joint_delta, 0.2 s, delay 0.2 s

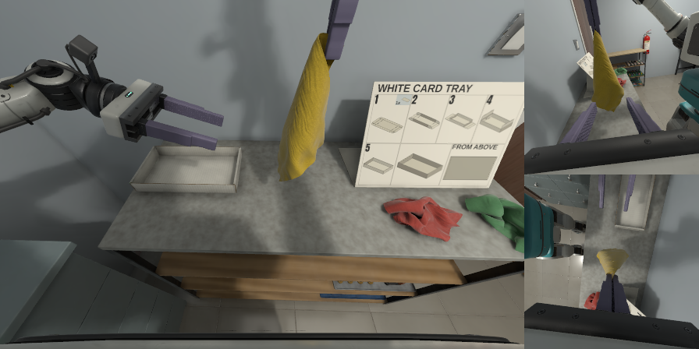R joints 136 14 -108 59 -49 108 -43, 477 -109 1274, 0 0 -100, 100 -3 0, 2. L joints 93 62 -91 99 -23 56 -75, 461 99 1135, -1 -94 -34, -100 1 -1, 70. Torso joints 387. Base. Head 0 49. Camera 148 0 1353, 66 0 -75, 0 -100 0

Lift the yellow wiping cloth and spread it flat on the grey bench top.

R500500500500500500500498 B500500500 E501500
